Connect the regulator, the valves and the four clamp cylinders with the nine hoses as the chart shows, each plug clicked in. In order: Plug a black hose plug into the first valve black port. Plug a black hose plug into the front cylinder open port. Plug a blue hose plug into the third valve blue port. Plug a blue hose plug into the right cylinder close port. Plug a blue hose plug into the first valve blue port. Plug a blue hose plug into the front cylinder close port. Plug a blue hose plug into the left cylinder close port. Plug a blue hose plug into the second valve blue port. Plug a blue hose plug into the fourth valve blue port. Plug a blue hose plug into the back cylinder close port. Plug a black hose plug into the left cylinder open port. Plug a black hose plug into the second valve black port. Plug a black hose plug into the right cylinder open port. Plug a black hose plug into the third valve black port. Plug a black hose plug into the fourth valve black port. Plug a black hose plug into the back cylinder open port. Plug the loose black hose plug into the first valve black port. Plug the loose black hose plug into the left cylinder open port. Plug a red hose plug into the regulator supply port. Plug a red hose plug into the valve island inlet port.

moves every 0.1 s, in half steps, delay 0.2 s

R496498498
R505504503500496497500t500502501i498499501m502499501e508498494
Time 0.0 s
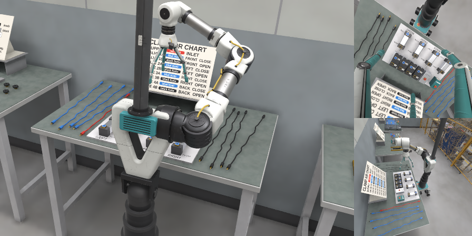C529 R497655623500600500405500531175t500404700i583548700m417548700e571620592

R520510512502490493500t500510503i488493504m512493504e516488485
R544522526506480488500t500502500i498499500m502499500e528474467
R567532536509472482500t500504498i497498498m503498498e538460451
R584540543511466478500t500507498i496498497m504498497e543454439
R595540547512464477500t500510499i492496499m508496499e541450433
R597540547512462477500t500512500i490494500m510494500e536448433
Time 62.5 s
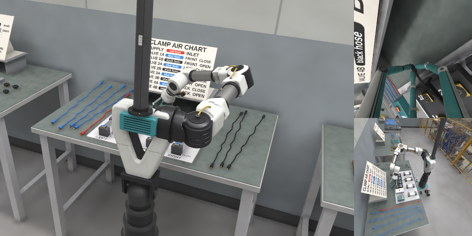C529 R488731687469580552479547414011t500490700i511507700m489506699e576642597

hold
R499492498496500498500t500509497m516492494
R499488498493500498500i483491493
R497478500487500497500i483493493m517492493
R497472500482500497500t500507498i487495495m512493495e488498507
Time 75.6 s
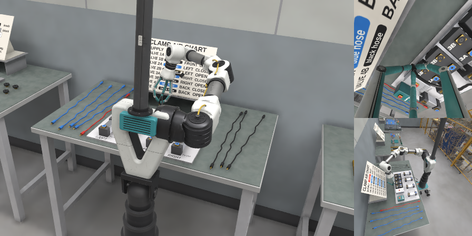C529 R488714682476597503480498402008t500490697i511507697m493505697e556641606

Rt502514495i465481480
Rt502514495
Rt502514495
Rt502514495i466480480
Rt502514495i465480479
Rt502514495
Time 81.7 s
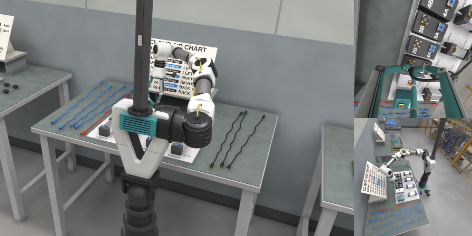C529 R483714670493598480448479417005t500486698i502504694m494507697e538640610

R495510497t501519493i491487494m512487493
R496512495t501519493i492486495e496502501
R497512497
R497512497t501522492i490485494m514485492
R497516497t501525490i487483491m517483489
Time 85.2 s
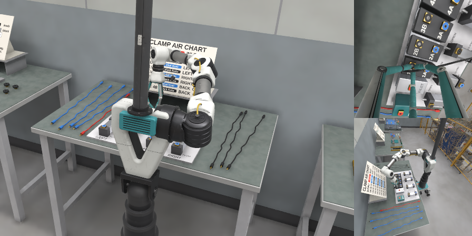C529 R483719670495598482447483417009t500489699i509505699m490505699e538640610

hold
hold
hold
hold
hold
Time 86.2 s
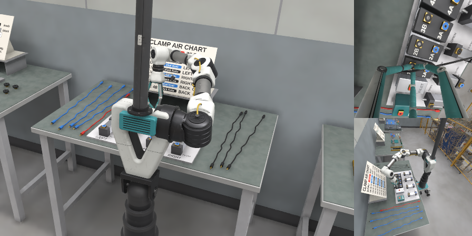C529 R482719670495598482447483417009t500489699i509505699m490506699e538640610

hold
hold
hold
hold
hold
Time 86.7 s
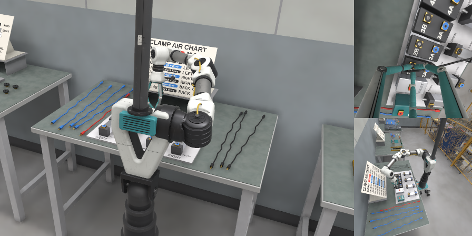C529 R482719670495598482447483417009t500489699i509505699m490506699e538640610

hold
hold
hold
hold
hold
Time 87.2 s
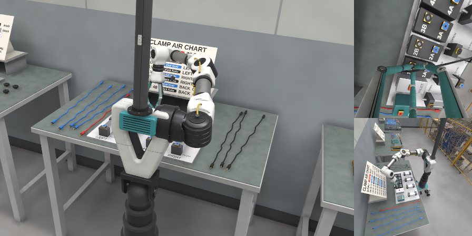C529 R483719670495598482447483417009t500489699i509505699m490506699e538640610

hold
hold
R497496497t500501500i499500500m502499500
R496492498t500506498i492495497m509495497
R497492503503498500500t500501500i499499500m502499500
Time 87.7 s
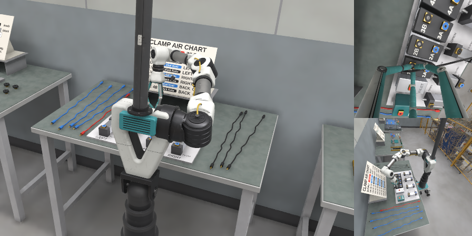C529 R483719670495598482447483417009t500489699i509505699m490506699e538640610

R498494507508498501500t500504499i495497498m506497498
R500498516513494503500t500509497i488494496m513493495
R502500519517492505500t500513495i484491493m517490492
R502502524519492505500t500511496i486493494m515491493
R500504523519492505500t500509497i489495496m512493495
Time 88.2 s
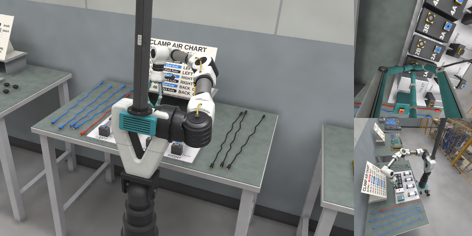C529 R482719672495599487449486415000t500493698i505502698m494504699e539639610

R502504524519492505500t500507498i491496497m510493496
R502504524519490505500i492496497m509494496
R500502526521490506500t500506498
R500502526521490506500t500505499i494497498m508495497
R499500521518492506500t500504499m507495498
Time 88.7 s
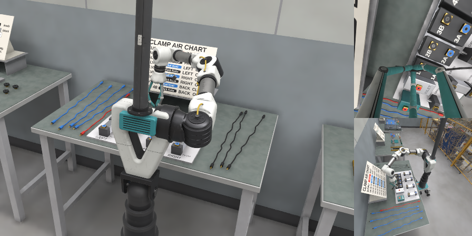C529 R483720678492600500455496411000t500493698i505502698m495504699e544638609

R499500518514494504500i495498498m506496498
Rt500503499i496498499m505496498
Rt500502499i498499499m504497498
Rt500501500i499500500m503497499
Rm502498499
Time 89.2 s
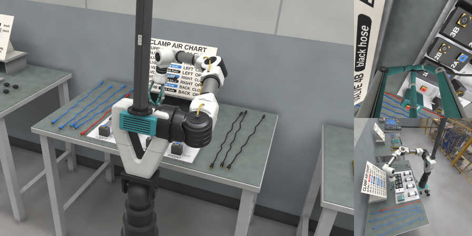C529 R483720683488599509459503409001t500493699i505502698m494504699e549638608

hold
Rt500501500i500501500
Rt500500501m502498499
R503498495502496496500m501498500
R516500487504490489500
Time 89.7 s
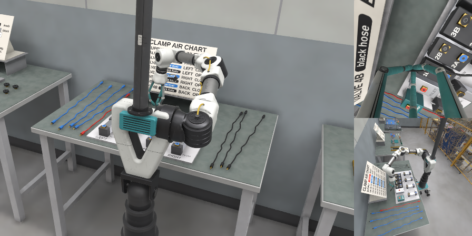C529 R483721683488599509459504409001t500493699i506503699m493505699e549638608

R526500481509484482500t500501499
R534502478509480480500m502498499
R536502478511478478500
R536504478509478480500
R531504480509480482500
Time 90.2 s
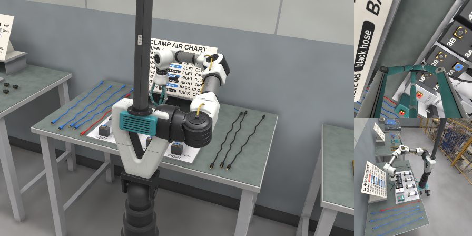C529 R488721680496599513468511406002t500492699i506503699m493505700e550634606

R517502486508486488500t500499500i501501501m500499500
R509500492511488491500t500495500i505503501m496502500
R502500496513488494500t500495500i506503500m495502500
R502502499516486497500t500495500m496503500
R502500496517486499500t500495500i504502500m496502500
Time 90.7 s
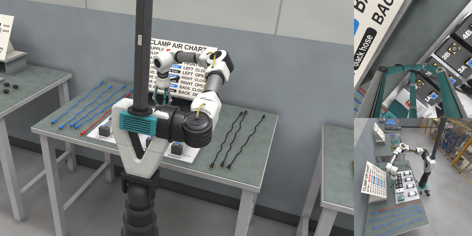C529 R494722678503598519480519404005t500490699i507504700m492505700e554630604

R502498496519486498500t500495500i504503500m496502500
R502498496519486498500t500496500i505503500m496502499
R499498496516486497500t500496500i504503500m496502500
R497498497513488497500i503502500
R497498497509492498500
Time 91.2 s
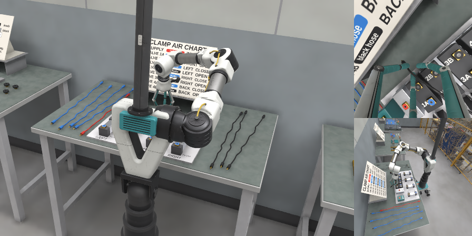C529 R495722679503595531490532406022t500482699i515509699m485509700e558626601

Ri501500500
R496498498503498500500
hold
hold
hold
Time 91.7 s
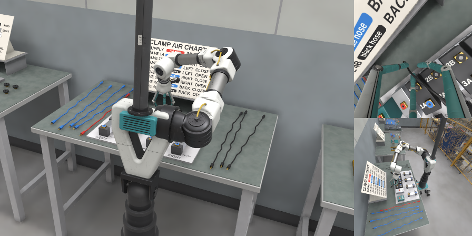C529 R494722679502593537496538407028t500479699i518510699m482510700e560625600

hold
hold
hold
hold
hold
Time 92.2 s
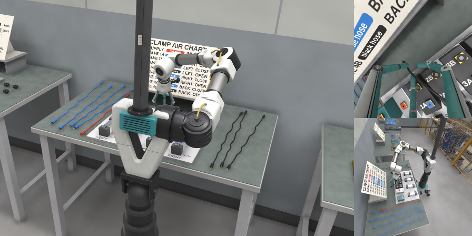C529 R494722679501593538496538408028t500479699i518510699m482510700e560625600

R498502501497500500500
R498506507496498498500t500499500m499500500
R496512511492498499500
R496514514490498500500
R493516516490496500500
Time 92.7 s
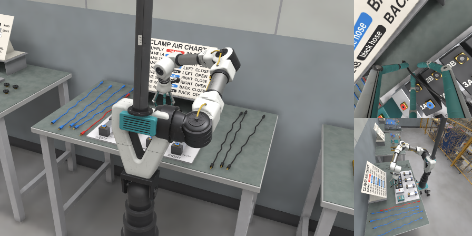C529 R494723680502593536496537407029t500479699i518510699m482511700e559625600

R492514519491496502500
R489514519493494501500m500500499
R489512519494494499500
R490510516494496499500
R492506512497496500500
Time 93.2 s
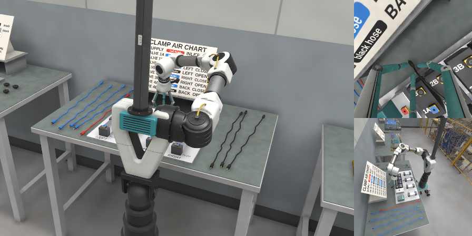C529 R493726683500595530499530405030t500478699i518510699m481511699e557631603

R495502507497498500500
R496500501
hold
hold
hold
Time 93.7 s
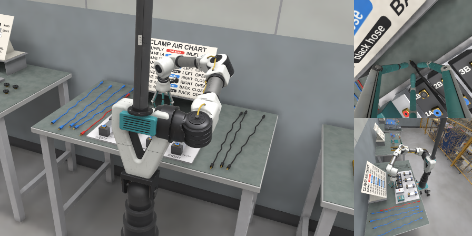C529 R492728685500596528501528404030t500478699i518510699m481511699e555634605

R498500501503504503500
R500504503502508506500t500501500
R502508506502512512500t500504499i495497499m504498499
R505512509503516516500t500501500i499500500m501499500
R506514511502518519500t500502499i497498499m503498499
R508516509504520520500t500499501i501501501m498501501
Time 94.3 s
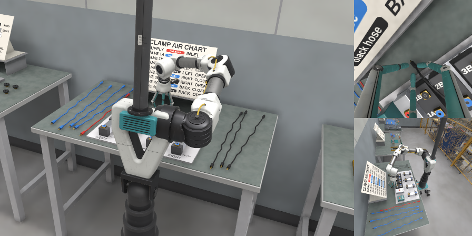C529 R492729686497596528496528404025t500481699i516509699m483510698e556635605

R505516509502520519500i502501501m499500501e525520495
R503516507501518517500e520518496
R500516503500512513500
R497516500502508509500
R495516494
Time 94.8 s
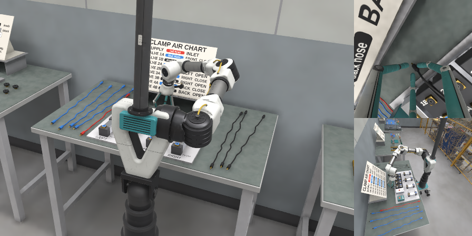C529 R493732688489594531479528406027t500480700i517510700m482510699e561639604

R492512493
R492510493500500500500
R495506497
R496504498
hold
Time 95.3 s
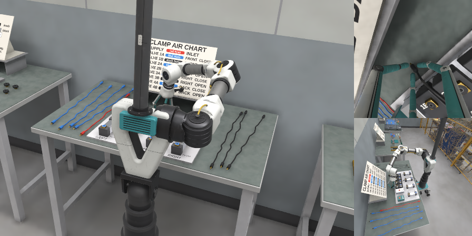C529 R492735688487594532476528407027t500480700i517510700m482510699e562640604

hold
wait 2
R500498497t500503499i497498499m503499499
R502498496t500508498i491495497m509496498
Rt500501500i499499500m501500500
Rt500507498i491495497m509495497
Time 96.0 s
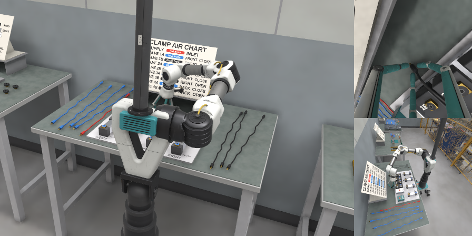C529 R492736687487594532476528407026t500481700i517510700m483509699e562641604

R499498498t500499501i502501501m498501501
Rt500500501i500500501m499500501
Rt500502500i495498499m505497499
Rt500516494i480489492m520489492
Rt500526489i469482484m532482484
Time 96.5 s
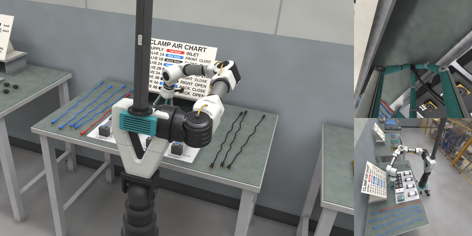C529 R493736687487594532476528407016t500485699i512507699m487507699e563640604

Rt500524490i468482483m533481483
Rt500521491
Rt500520492i469484484
Rm533482483
hold
hold
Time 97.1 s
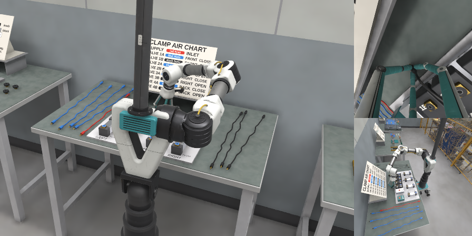C529 R493736687487594532476528407008t500491697i509504698m489506698e563641604

R497488497497502500500
R496478495493506501500t500519492i469485484
R495464494490510503500
R495456491485512504500
R497450490481514505500
R497450490478516505500i468485484m534482482
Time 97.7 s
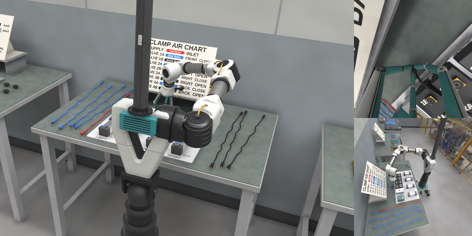C529 R493733687487595529473525407008t500491697i509505698m489506698e562640604

R494452489477518506500
R491458489475520507500t500519493i467486483
R490462488474520506500
R491462489472522507500
R488464489472522507500
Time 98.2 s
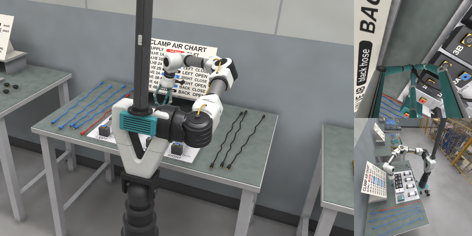C529 R492724684486598517462510408008t500491697i509505698m489506698e559638604

R487464487472522507500
R487470484472522507500
R485474481472522507500
R486480480472522507500t500517494i467487483
R486484480475520507500
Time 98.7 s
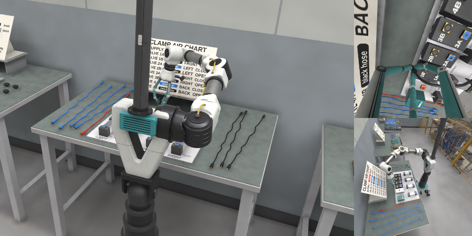C529 R490717681482598500448490415008t500491697i509505698m489506698e554639607

R488486479475520507500i467488484m533482483
R488488476474520506500
R488488476474520506500
R485488476475520507500t500516494i468489484m532483483
R487494477479516506500
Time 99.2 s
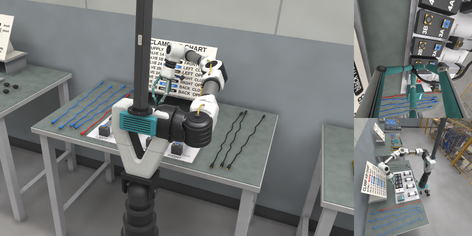C529 R487714675475595483436471429008t500491697i509505698m489507698e550642608

R489500480484512505500t500515495i468490485
R493504485488508502500i468490484
R494504489
hold
Rt500514495i468491485m531484484
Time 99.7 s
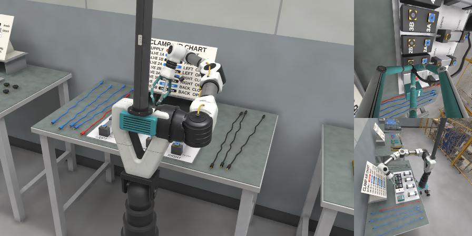C529 R485713671469592475431460439008t500491697i508505698m489507698e548646609

R497500497
Rt500513496i469491486
hold
hold
Rt500512496i470492486m530485485
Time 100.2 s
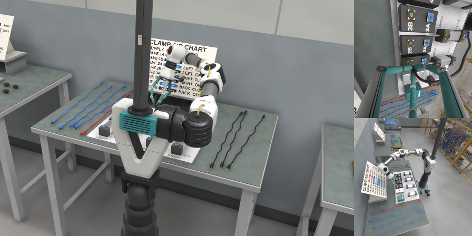C529 R485714671469592474431460440008t500491697i508505698m489506698e548646609

Rt500511496i471493487m529486485
Rm529486486
Rt500510497i472493488
hold
hold
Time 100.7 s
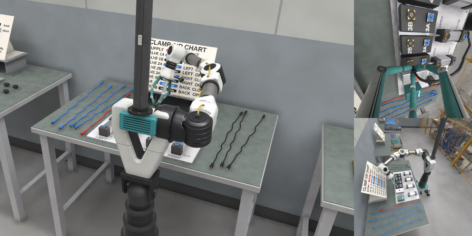C529 R485714671469592474431460440008t500491697i508506698m489506698e548646609

hold
R497502497t499510497i473493488m528488486
R497508497t499509497i474493489
R496512495m528488487
R496512495t499509497i475493489
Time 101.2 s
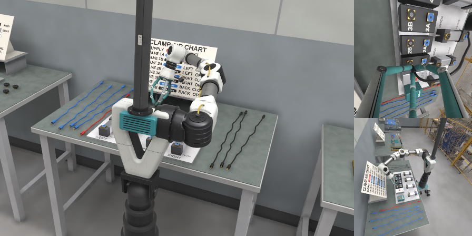C529 R485714671469592474431460440009t500490698i508506698m489506698e548646609

R495508497t499509497
hold
hold
hold
hold
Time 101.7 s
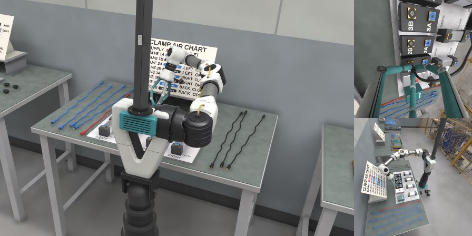C529 R484716670469592474431460440009t500490698i508506698m489506698e549647609

Rt499509497i475491489m529489487
hold
hold
hold
hold
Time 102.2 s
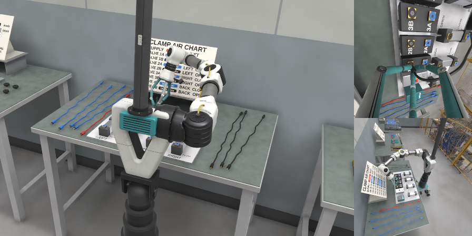C529 R484716670469592474431460440009t500490698i508507698m489506698e549647609

hold
hold
hold
hold
hold
